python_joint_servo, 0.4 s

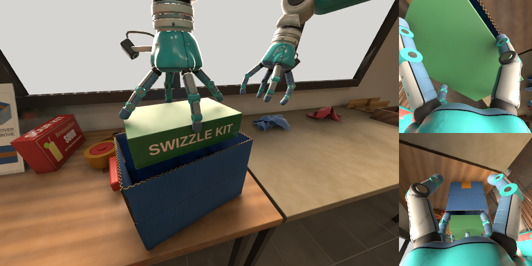R joints 81 70 -83 90 -67 74 64, 487 -309 245, -6 25 -97, -85 49 18, 100, tips 0 -57 123, 57 0 123, 0 56 123, -57 0 123. L joints 120 12 -111 79 -50 59 86, 416 -57 249, 0 0 -100, 97 25 0, 124, tips 0 70 124, 98 0 107, 0 -67 124, -97 0 107. Torso joints 527. Base. Head -16 30. Camera 164 -25 346, 83 -24 -50, -27 -96 0
right.servo_j([1.422, 1.218, -1.451, 1.573, -1.175, 1.297, 1.111])
right.gripper.move(0.100)
right.move_thumb(0.000, -0.057, 0.123)
right.move_index(0.057, 0.000, 0.123)
right.move_middle(0.000, 0.056, 0.123)
right.move_ring(-0.057, 0.000, 0.123)
left.servo_j([2.095, 0.217, -1.935, 1.381, -0.878, 1.031, 1.505])
left.gripper.move(0.124)
left.move_thumb(0.000, 0.070, 0.124)
left.move_index(0.098, 0.000, 0.107)
left.move_middle(0.000, -0.067, 0.124)
left.move_ring(-0.097, 0.000, 0.107)
torso.move(0.527)
base.move(0.000, 0.000, 0.000)
head.move(-0.277, 0.524)

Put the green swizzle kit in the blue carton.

right.servo_j([1.422, 1.219, -1.451, 1.576, -1.175, 1.296, 1.113])
right.gripper.move(0.101)
right.move_thumb(0.000, -0.058, 0.123)
right.move_index(0.058, 0.000, 0.123)
right.move_middle(0.000, 0.057, 0.123)
left.servo_j([2.062, 0.186, -1.958, 1.378, -0.902, 0.989, 1.522])
left.gripper.move(0.109)
left.move_thumb(0.000, 0.029, 0.126)
left.move_index(0.097, 0.000, 0.107)
left.move_middle(0.000, -0.007, 0.117)
left.move_ring(-0.099, 0.000, 0.107)
